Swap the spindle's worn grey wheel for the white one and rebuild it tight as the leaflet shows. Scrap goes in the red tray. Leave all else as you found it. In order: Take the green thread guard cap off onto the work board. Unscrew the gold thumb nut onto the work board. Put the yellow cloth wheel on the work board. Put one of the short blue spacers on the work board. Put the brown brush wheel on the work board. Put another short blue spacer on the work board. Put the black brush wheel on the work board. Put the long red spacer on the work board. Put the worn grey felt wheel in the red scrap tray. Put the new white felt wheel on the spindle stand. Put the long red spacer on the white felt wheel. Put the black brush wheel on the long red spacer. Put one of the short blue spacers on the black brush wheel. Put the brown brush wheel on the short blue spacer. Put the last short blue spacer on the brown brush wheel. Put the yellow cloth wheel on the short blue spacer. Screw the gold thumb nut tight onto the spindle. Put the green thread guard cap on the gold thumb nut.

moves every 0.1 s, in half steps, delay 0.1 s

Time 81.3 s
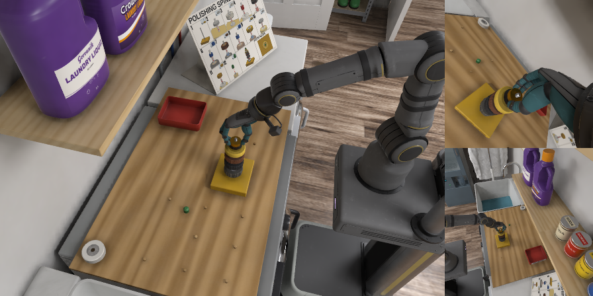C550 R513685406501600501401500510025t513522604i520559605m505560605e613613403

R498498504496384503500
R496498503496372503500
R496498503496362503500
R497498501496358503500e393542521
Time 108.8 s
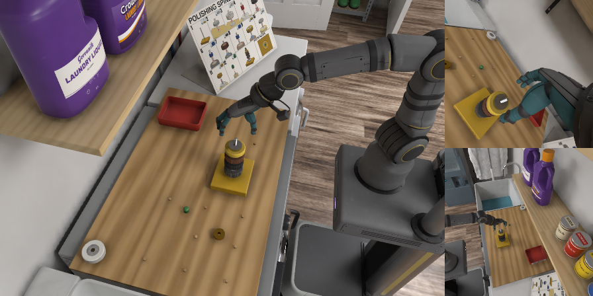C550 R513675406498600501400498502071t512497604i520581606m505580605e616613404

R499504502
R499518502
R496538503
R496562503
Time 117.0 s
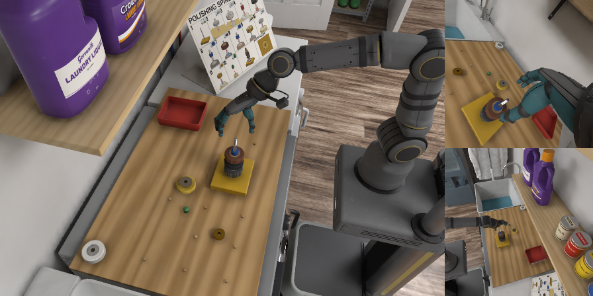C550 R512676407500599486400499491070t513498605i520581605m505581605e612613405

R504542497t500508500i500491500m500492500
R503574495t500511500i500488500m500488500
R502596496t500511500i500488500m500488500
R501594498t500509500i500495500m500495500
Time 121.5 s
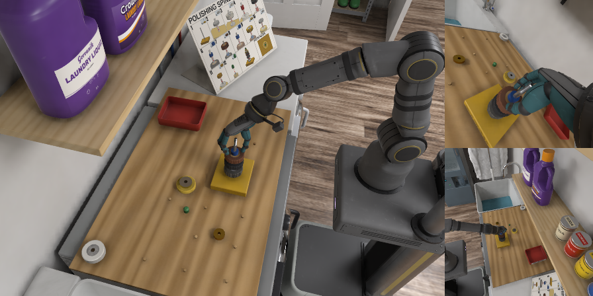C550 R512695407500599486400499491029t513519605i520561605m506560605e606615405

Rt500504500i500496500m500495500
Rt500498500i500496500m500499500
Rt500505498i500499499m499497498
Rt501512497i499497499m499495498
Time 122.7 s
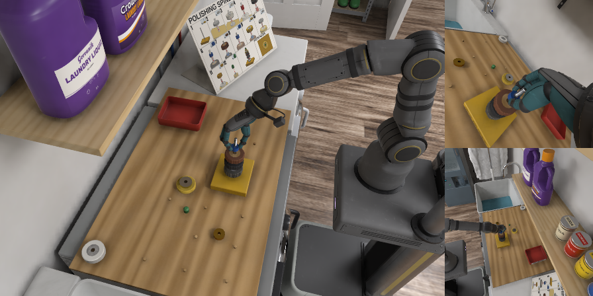C550 R512689407500599486400499491014t513527604i520554605m505553605e608614405

R499420502
R499446502
hold
hold
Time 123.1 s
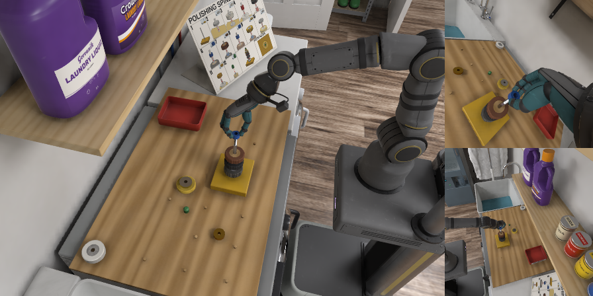C550 R512678407500599486400499491014t513527604i520554605m505553605e612613405

hold
hold
hold
R499498522
R501500548499498502500t500513496
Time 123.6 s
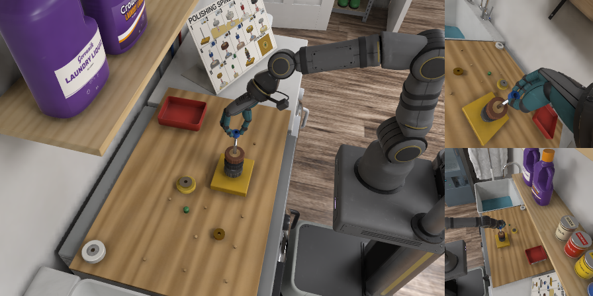C550 R512677407500599486400499491014t513527604i520554605m505553605e612613405

R500502587501498503500
R500506619503496504500
R499518646503496504500
R496530660503494504500
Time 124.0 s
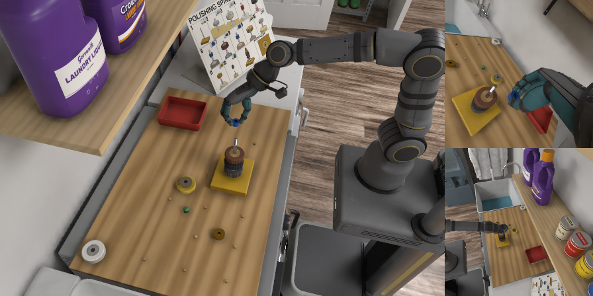C550 R512677420499599487401498489014t513527604i520554605m505553605e610614406

R496554660503494506500
R496576651e423532544
R497602629e422540546
R498622606
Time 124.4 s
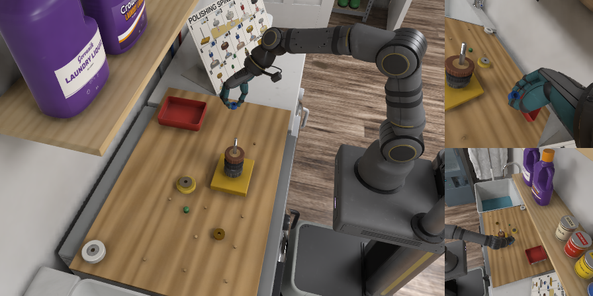C550 R512686445497599488401496486014t513527604i520554605m505553605e600617412

R498640579
R500648555502500501500
R500644532
R502632517
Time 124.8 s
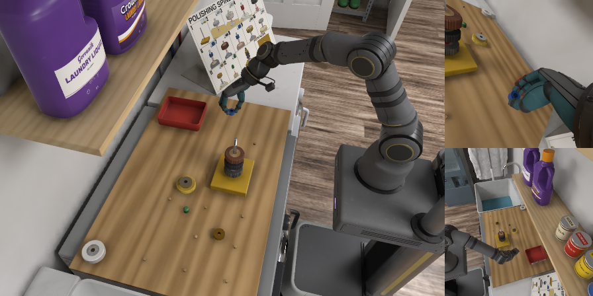C550 R511707457497599488401495486014t513527604i520554605m505553605e589625420

R501602507
R501572503
R501540503
hold
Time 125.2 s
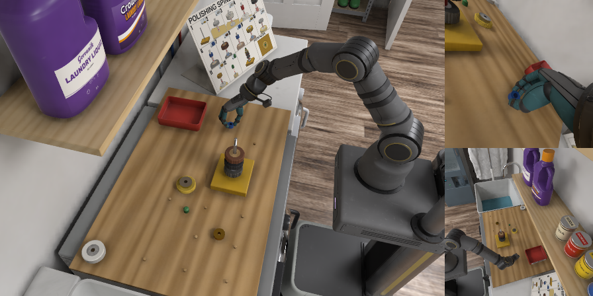C550 R511723459497599488401495486014t513527604i520554605m505553605e583631426

hold
hold
hold
R500500500500502500500t500506498i499497499m500496499
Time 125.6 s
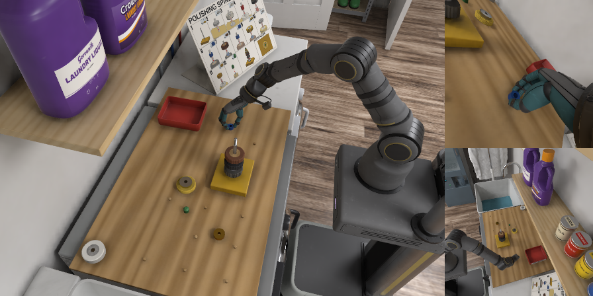C550 R511725459496599488401495486014t513527604i520554605m505553605e582632426

R500498500500504500500t501500500i500499500m500499500
R499496502t500499500i500501500m500501500
R499492502500504500500t500499500i500502500m500502500
R501476503t500498500i500503500m500503500
R502456501t500498500i500503500m500503500
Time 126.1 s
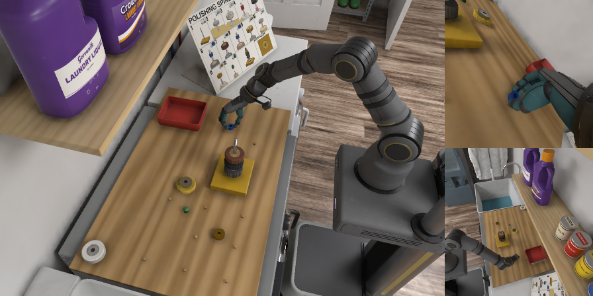C550 R511724459496599489401495488017t513525604i520555605m505554605e582632426

R501422498t500491500i500509500m500509500
R498392495t500486500i500514500m500514500
R500366484t500481500i500518500m500517500
R503352474t500480500i500518500m500518500
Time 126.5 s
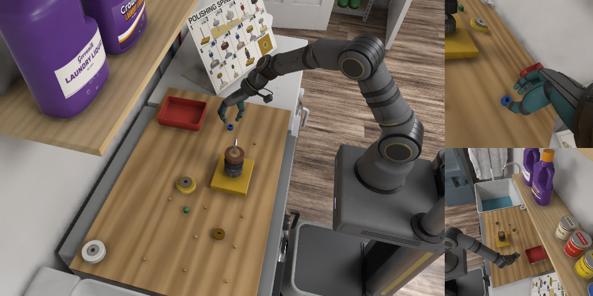C550 R511714459496599489401495489033t513518604i520564605m505563605e586628423

R503352449t500486500i500511500
R505360425496500500500
R503380399484502496500
R504400381474502493500
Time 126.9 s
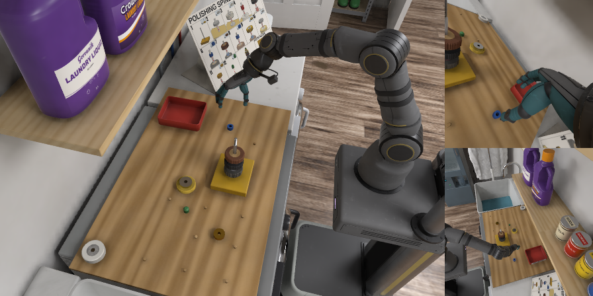C550 R512692452496599488401495489069t513499604i520580605m505580605e595620416

R502426364466502491500
R502448352464500491500
R503470351465500492500
R501486357470500492500
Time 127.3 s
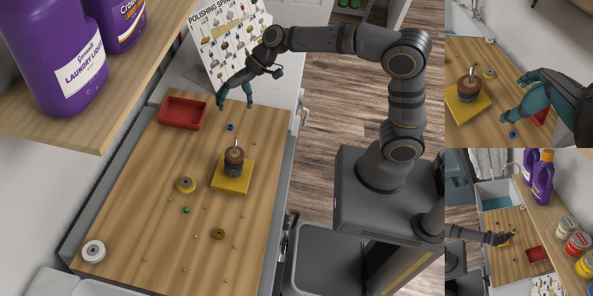C550 R512678431499596474400497491070t513498604i520580605m505580605e603616410

R501494382476500494500
R501498411484500496500
R500500447490500497500
R500500475
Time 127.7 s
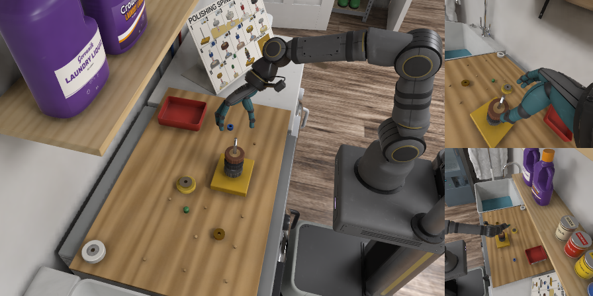C550 R513676411503592461400499491070t513498604i520580605m505580605e607615407

hold
hold
hold
hold
R499514502
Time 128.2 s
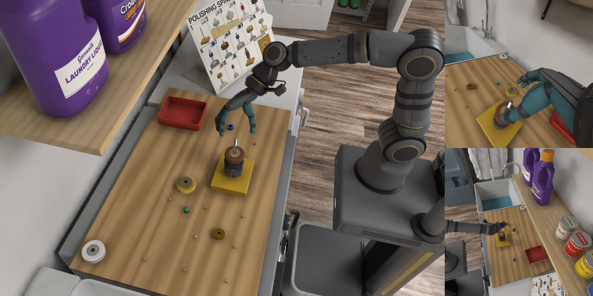C550 R513677407503591459400499491070t513498604i520580605m505580605e608615407

R500532500
R500562500
R499586502
R499598502
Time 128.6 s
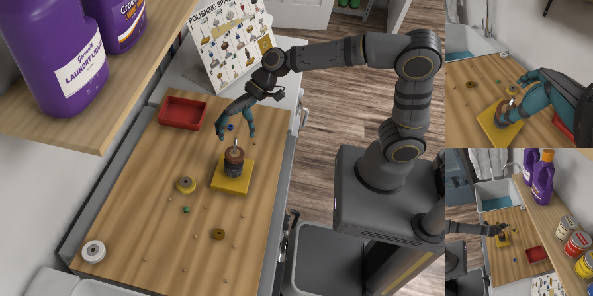C550 R513682407503591459400499491070t513498604i520580605m505580605e607615407

R499596502
R500580500
R500560500
R500538500
